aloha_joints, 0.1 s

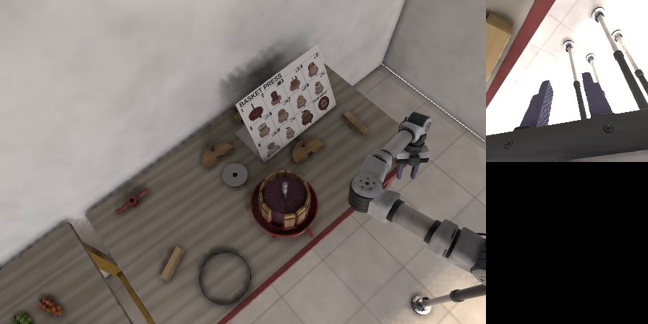R joints -17 78 103 99 84 99 -45, 574 -213 813, -36 29 -89, -63 -78 0, 39. Torso joints 684. Base. Camera 446 540 2147, 38 -22 -90, -63 -77 -8
[-0.299, 1.369, 1.792, 1.728, 1.468, 1.727, -0.789, 0.35, 0.684, 0.000, 0.000, 0.000]

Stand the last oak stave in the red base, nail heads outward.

[-0.170, 1.388, 1.794, 1.630, 1.535, 1.743, -0.555, 0.35, 0.685, 0.000, 0.000, 0.000]
